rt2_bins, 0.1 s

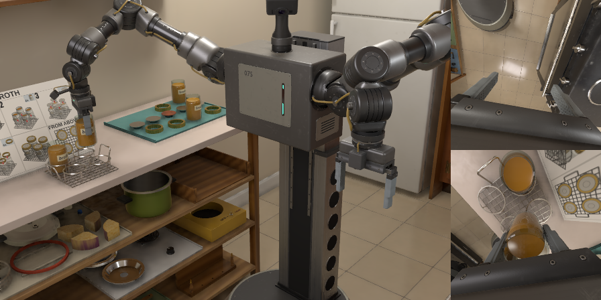R 456 -545 146, -1 0 -100, -29 -96 0, 68. L 375 510 227, 0 0 -100, 0 100 0, 110. Base. Camera 1330 1070 801, -63 -67 -39, -71 70 -4

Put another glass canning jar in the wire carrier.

0 133 131 128 128 128 128 129 128 128 128 128 128 128 0 128 128 128
